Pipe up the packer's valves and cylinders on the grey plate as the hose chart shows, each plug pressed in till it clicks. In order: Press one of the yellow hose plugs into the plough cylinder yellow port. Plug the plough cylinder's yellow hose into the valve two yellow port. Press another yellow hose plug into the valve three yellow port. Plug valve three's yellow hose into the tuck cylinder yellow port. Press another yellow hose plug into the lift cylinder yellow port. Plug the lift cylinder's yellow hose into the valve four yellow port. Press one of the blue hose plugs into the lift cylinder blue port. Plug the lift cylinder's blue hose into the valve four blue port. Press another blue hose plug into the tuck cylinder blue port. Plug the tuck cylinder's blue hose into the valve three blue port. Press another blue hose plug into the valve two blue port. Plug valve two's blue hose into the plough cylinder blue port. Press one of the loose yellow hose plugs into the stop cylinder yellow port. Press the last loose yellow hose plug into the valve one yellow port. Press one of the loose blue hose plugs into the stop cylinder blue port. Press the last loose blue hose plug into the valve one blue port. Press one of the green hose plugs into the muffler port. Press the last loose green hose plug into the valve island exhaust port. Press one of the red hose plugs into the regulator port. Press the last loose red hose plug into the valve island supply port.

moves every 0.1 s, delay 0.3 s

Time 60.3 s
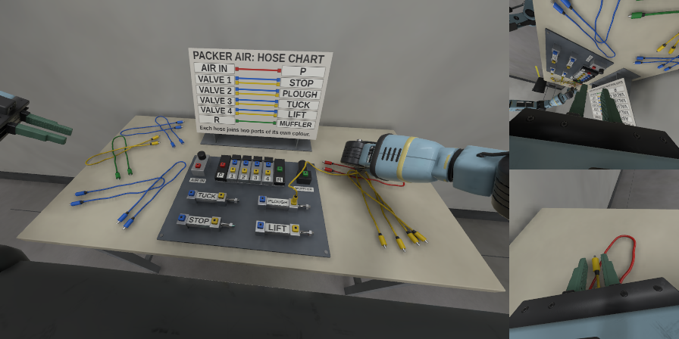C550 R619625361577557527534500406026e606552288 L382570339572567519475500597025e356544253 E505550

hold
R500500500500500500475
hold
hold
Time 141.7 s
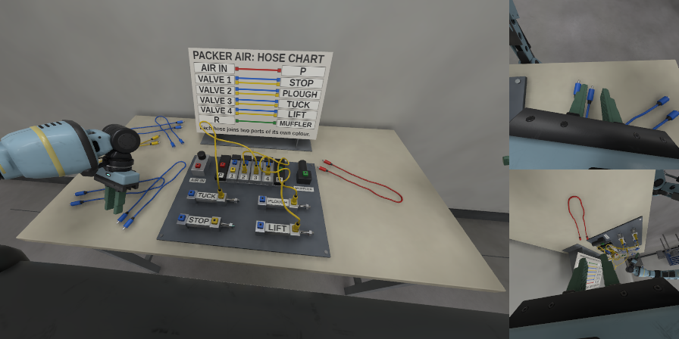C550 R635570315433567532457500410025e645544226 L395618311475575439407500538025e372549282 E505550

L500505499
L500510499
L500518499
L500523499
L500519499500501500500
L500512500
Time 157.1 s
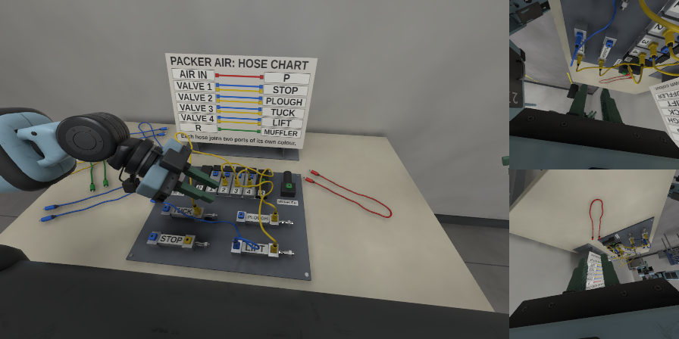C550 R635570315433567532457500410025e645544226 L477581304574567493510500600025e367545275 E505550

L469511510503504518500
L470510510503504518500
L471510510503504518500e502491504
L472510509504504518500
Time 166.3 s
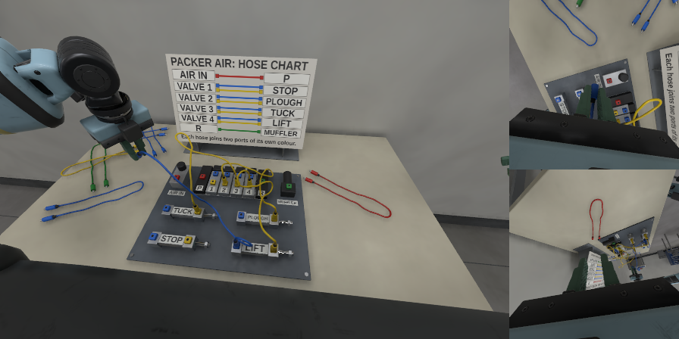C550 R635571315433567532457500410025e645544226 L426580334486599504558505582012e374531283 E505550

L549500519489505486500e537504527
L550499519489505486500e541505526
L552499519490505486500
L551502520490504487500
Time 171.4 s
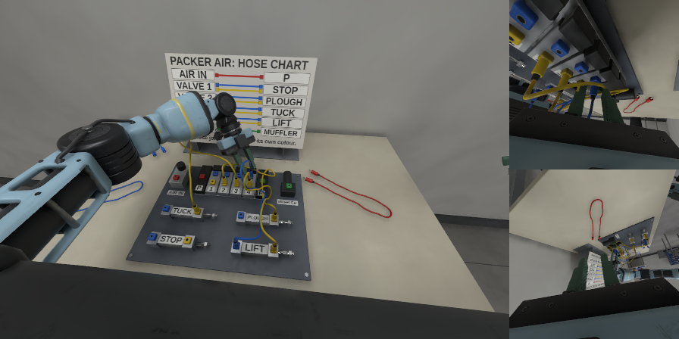C550 R635570315433567532457500410025e645544226 L495611347538579453577501564028e429557311 E505550

L481452515504496503500e492469501
L479452509505495505497e482467498
L471457501507494507507
L462466493507493507500
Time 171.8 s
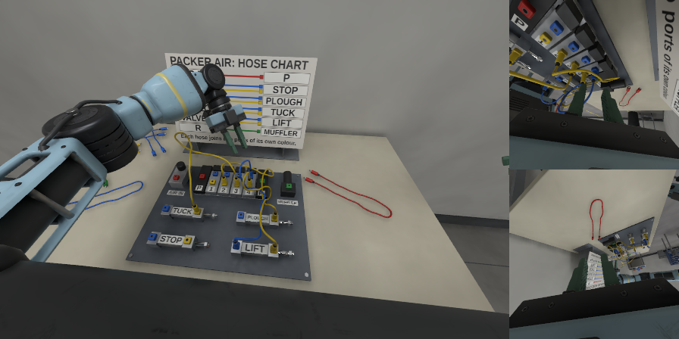C550 R635570315433567532457500410025e645544226 L486592357538581456575500566028e429545312 E505550

L453480490507492508500
L448493489508492509500e446488480
L446500488508491509500e448491477
L445501488508491510500e452492473
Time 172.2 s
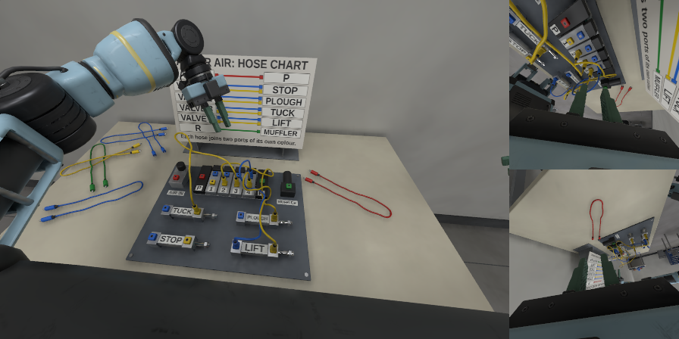C550 R635570315433567532457500409025e645544226 L472575356533589469568500573025e409535308 E505550

L444501488508490511500
L444501487507490512500
L443502487507490513500
L444500488507490514500
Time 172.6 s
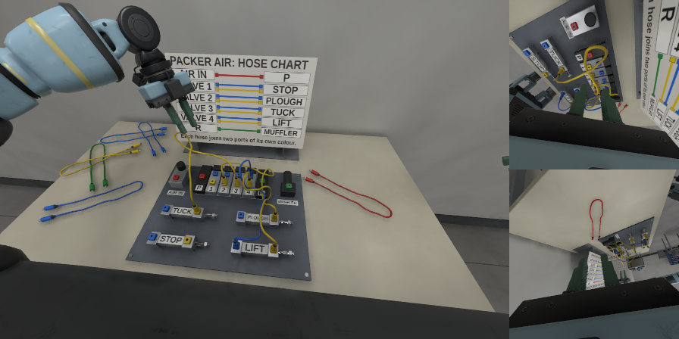C550 R635570315433567532457500409025e645544226 L451574352524595483559500581025e393532299 E505550

L444500488506489514500e474497473
L445499488506489514500e476497472
L445499488506489515500e478500474
L444498487505489515500e481503474
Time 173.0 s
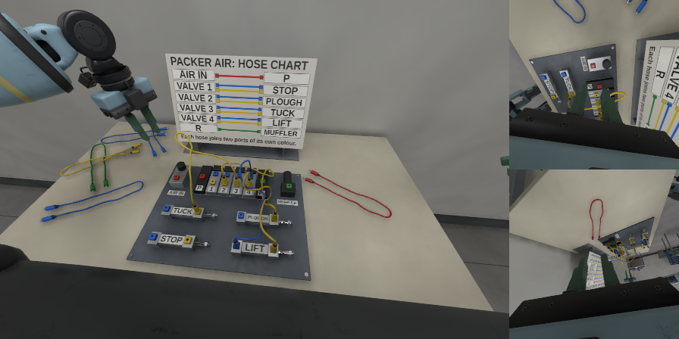C550 R635570315433567532457500410025e645544226 L423575345504600498543500590025e374531283 E505550

L444499486504490515500e483505476
L443499486503489515500e485506476
L443499486503489516500e487506478
L443499485502489516500e488507478
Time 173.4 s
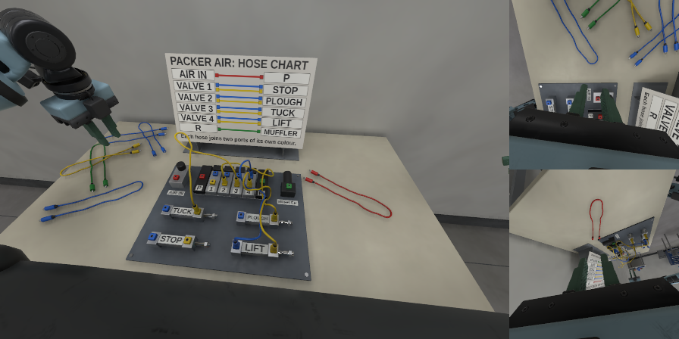C550 R635570315433567532457500410025e645544226 L398574339482598505527500596025e365532271 E505550

L444499484502490515500e490508479
L443499484501490515500e491508480
L444499485501490515500
L444500485500490515500
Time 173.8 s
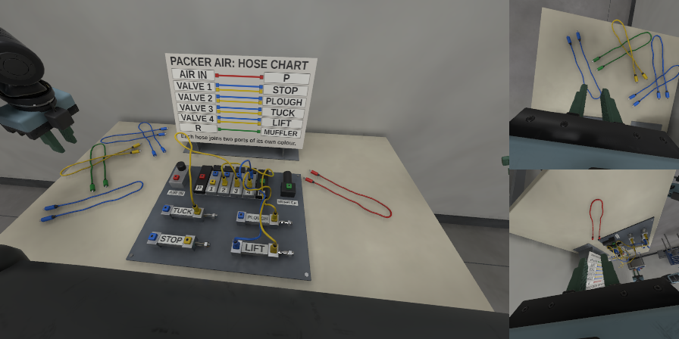C550 R635570315433567532457500410025e645544226 L376574334462592505513500599025e361534264 E505550

L447508485499490515500
L452519487499491514500
L464534490499492513500
L478546494499492512500
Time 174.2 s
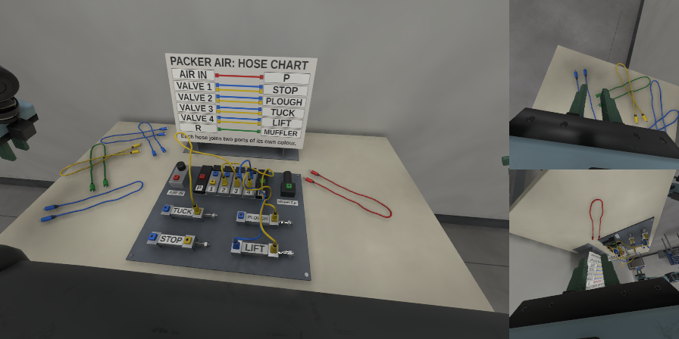C550 R635570315433567532457500410025e645544226 L351574327442582499497500600025e357538255 E505550

L486552496498493511500
L489552497498494509500e506505518
L491548497499495508500
L493541497499496506500
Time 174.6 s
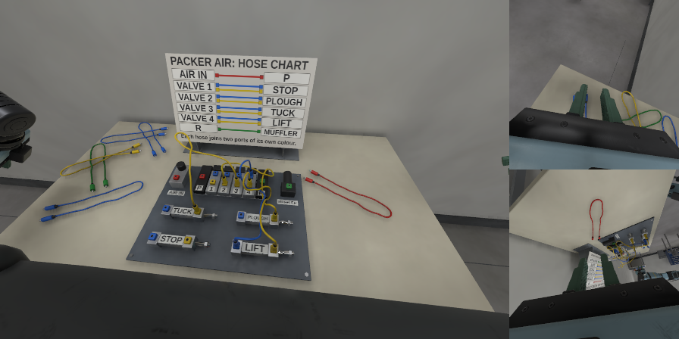C550 R635570315433567532457500410025e645544226 L335590322427567487482500598025e357543255 E505550

L495534497499497503500
L497526499500498502500
L499519500
L500513500
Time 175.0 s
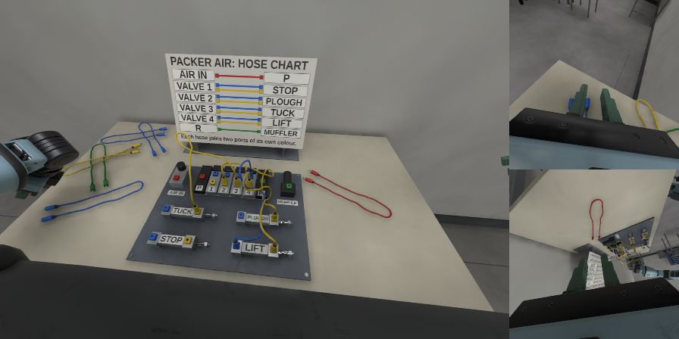C550 R635570315433567532457500410025e645544226 L331609320422559480476500597025e360545262 E505550

L500506500
hold
hold
L501504500
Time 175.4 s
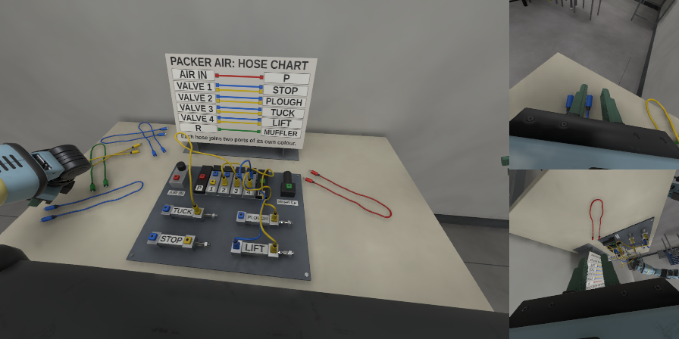C550 R635570315433567532457500410025e645544226 L330617320421557479474500596025e362548266 E505550

L501510499500499500500
L501518499500497500500
L501523499500497500500e508505515
L501520500e507504513
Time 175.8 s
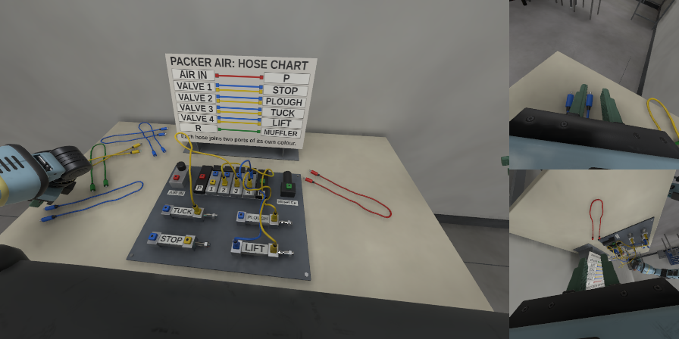C550 R635570315433567532457500410025e645544226 L330619320421557479474500597025e362548266 E505550

L500512501e504505507
L500507500
L500504500
hold
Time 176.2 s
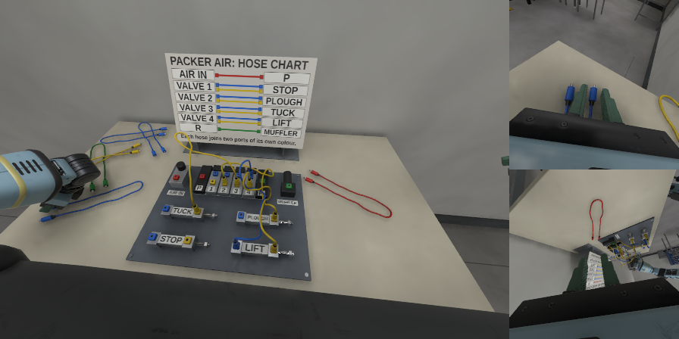C550 R635570315433567531457500410025e645544226 L330627320421557476471500596025e364550271 E505550

hold
L500500500500499500475
hold
L500500500500500500500
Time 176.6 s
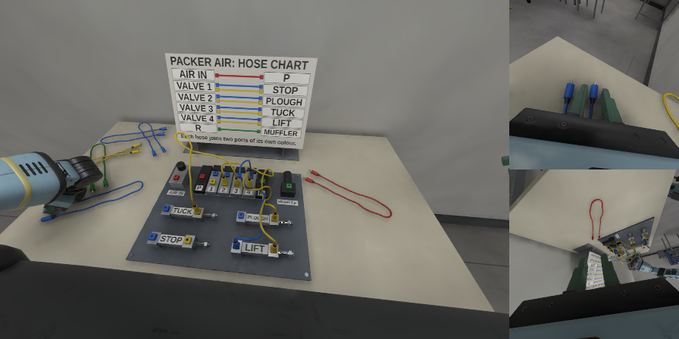C550 R635570315433567532457500410025e645544226 L330629320422557476471500596025e365551271 E505550

hold
hold
hold
L500491500
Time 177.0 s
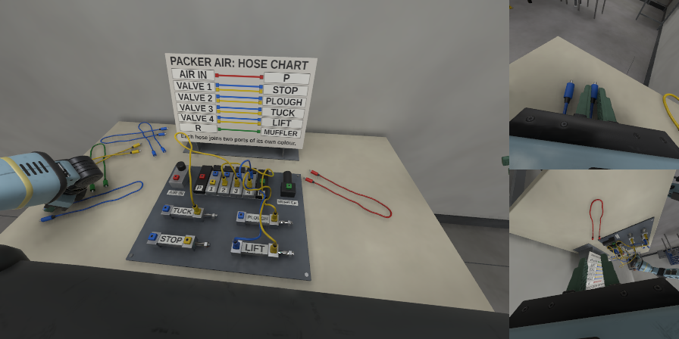C550 R635570315433567532457500410025e645544226 L330629320422557476470500595012e365551272 E505550

L501480500500501499500
L505469501501503497500
L508463502501505495500
L511460503502508491500
L514462503502511488500
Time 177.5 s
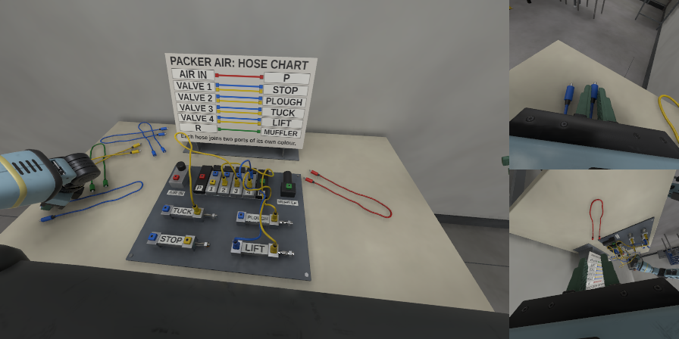C550 R635570315433567532457500410025e645544226 L331625320422558476471500596012e364550269 E505550

L518468504502512487500
L522474505501513486500
L526481505501513486500
L528486505500512486500
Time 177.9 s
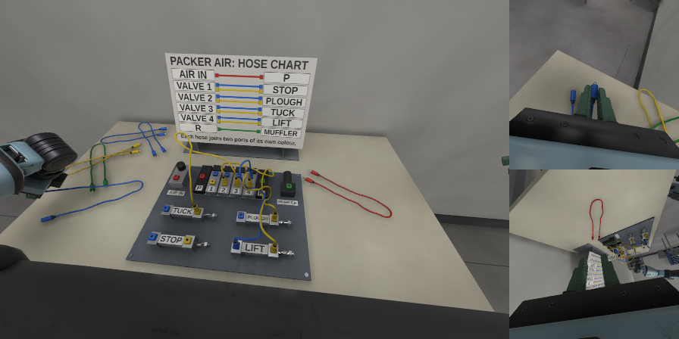C550 R635570315433567532457500410025e645544226 L335608321428568488483500599012e358545257 E505550

L529491504499512486500
L530495504499513486500
L531498504498513486500
L531499504497513486500
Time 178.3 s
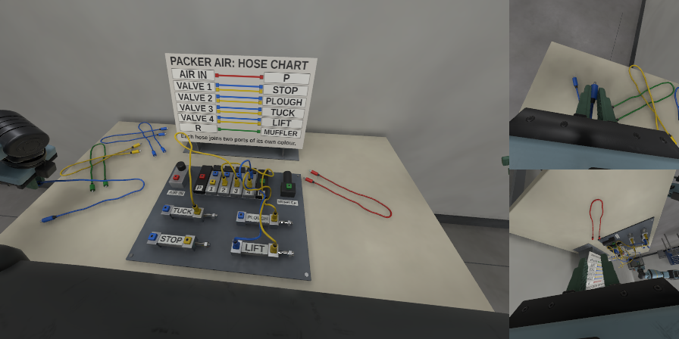C550 R635570315433567532457500410025e645544226 L348598323445584502505500600012e355543248 E505550

L530498504497513486500
L529498503496512486500
L529498502496513486500
L529499501495513487500
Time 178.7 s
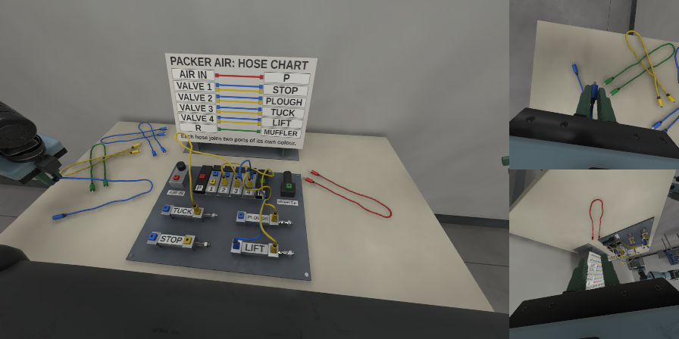C550 R635570315433567532457500410025e645544226 L362597325465593509525500597012e355543248 E505550

L530499501494513487500
L529498502493513487500
L529498502493512488500e503494514
L529497501492512488500e504492515
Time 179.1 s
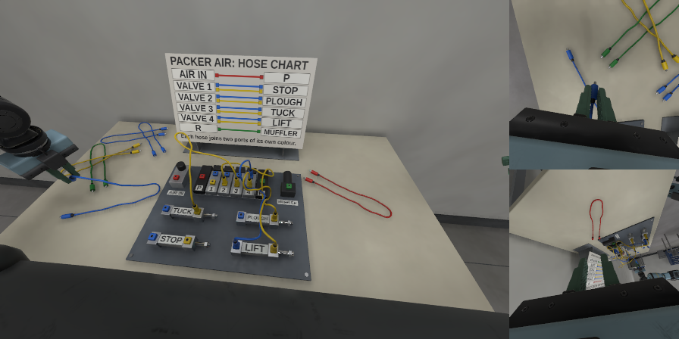C550 R635570315433567532457500410025e645544226 L373596326484598507541500591012e355542249 E505550

L529496501492513489500
L530497500491513489500
L531496500491513489500
L531496500490513490500
